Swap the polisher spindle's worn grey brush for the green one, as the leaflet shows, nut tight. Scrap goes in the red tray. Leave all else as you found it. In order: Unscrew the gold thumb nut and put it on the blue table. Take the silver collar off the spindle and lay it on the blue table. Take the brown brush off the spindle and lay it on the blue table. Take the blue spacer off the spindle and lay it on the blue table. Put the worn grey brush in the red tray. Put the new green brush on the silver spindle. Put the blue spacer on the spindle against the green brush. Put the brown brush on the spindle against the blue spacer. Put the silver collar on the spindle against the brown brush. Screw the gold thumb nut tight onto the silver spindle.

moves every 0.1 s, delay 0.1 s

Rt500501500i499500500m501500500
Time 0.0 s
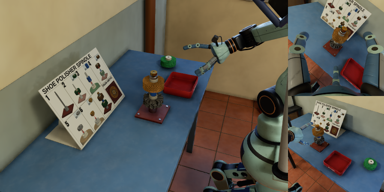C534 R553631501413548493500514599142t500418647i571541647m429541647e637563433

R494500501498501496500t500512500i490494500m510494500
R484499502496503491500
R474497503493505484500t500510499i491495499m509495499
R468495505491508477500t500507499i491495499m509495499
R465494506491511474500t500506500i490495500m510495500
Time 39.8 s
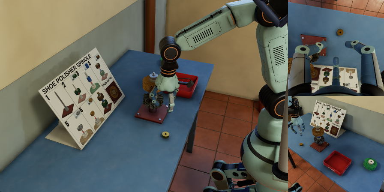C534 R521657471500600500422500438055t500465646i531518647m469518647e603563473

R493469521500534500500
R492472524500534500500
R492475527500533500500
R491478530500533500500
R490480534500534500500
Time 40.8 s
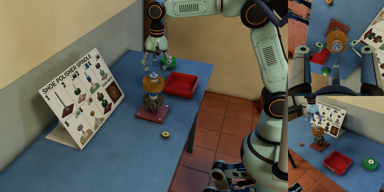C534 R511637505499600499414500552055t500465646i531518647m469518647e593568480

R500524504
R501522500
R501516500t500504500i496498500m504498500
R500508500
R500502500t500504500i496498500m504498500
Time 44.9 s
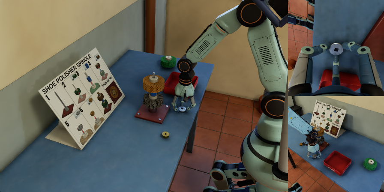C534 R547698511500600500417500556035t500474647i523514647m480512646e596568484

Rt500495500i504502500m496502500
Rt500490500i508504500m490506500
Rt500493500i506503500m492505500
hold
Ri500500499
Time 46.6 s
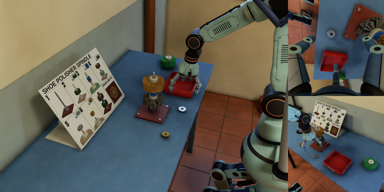C534 R544661509484598510419481555116t500434647i557533646m442533647e624558470

R487450494505500509500
R480454493505501508500
R473460492506500508500
R465474490506500508500
R458488489505500508500
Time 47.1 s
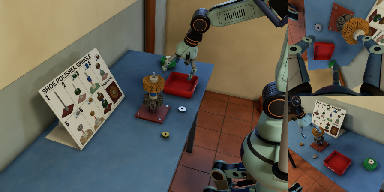C534 R532638506469593521423463552117t500434647i558533646m442533646e631558469

R457508491504500507500
R461524495504500507500
R473529499503499505500
R485528503502499503500
R492526504
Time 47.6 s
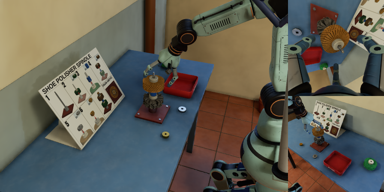C534 R514648504461588527427453549117t500434647i558533646m442533646e618559473

R494523504500500501500
R494518505
R496514505
R498508503
hold
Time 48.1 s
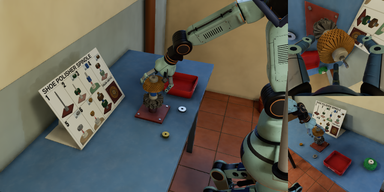C534 R511657506460588527427452549117t500434647i558533646m442533646e611561474

hold
Rt500505500i495497500m505497500
hold
Ri495497500m505497500
Rt500502500i495497500m505497500
Ri495497500m505497500
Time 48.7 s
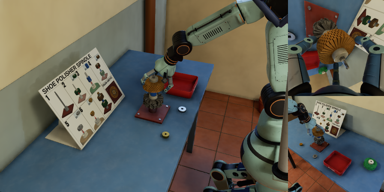C534 R511657506460588527428452549104t500439647i552530646m448530646e611561474

Rt500502500i495497500m505497500
Rt500503500i499500500m505497500
Rt500504500m501500500
Rt500504500
Rt500504500
Rt500502500i495497500m505497500
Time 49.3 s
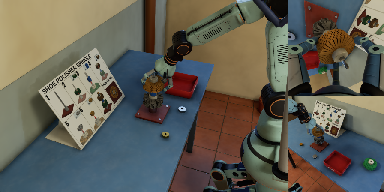C534 R511657506460588527427452549097t500443647i550529646m452528646e611561474

Rt500509500i485491500m514491499
Rt500516499i477486498m523486497
Rt500518499i476486498m524486497
Ri477487497
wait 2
R501490500
R501479499
R500472499
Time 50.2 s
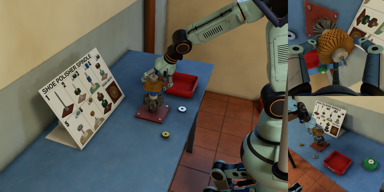C534 R511652506460588527428452549094t500445647i549528646m453527647e613560474

R500470500
R500468500
R500469500
R500469500
R500472498
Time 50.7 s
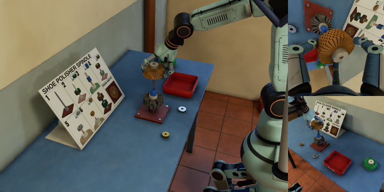C534 R511636506460588527428452549094t500444647i549528646m453527647e619559473

R495477491500499500500
R489485481500498500500
R482499469500497500500
R479512461500497500500
R478524459500496500500
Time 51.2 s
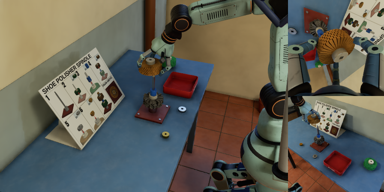C534 R504631494459588525426452547094t500444647i549528646m453527647e615560473

R479532461500495500500
R482538468499494500500i476487497m523488496
R485542474499494501500
R488547478500494501500
R491548482500494500500
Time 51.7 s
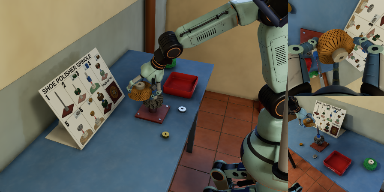C534 R495653476457588522421452539094t500444647i549528646m453527646e601564471

R494550487499495500500
R495551491499495500500
R497552494500495500500
R498551497500496501500
R499541498499497501500
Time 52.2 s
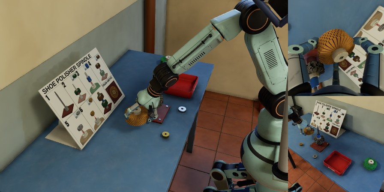C534 R492681471455588517418452532094t500444647i549528646m453527646e586571470

R501528499
R501519500
R500513500t500513499i482491498m518491498
Rt500504500i494497500m506497500
R501499501t500499500i501500500m499500500
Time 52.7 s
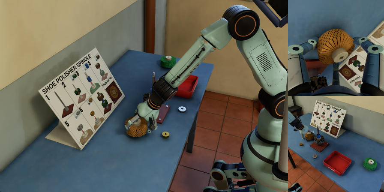C534 R492691471455588516418452531095t500444647i549528646m453527647e581574470

R501495500t500497500i503501500m497502500
R501495500t500495500i504502500m496502500
R500497500t500492500i507505500m491506500
R500499500t500494500i504504500m493504500
Rt500497500i502502500m496503500
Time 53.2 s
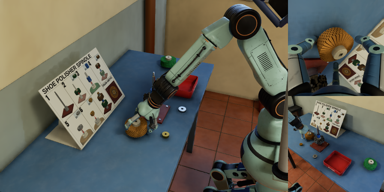C534 R492689471455588516418452531113t500435647i556532647m445532647e582573470

hold
R501498500t500499500i502501500m498501500
R504490499
R507480497
R510474496
R511469497500500499500t500507500i495497500m505497500
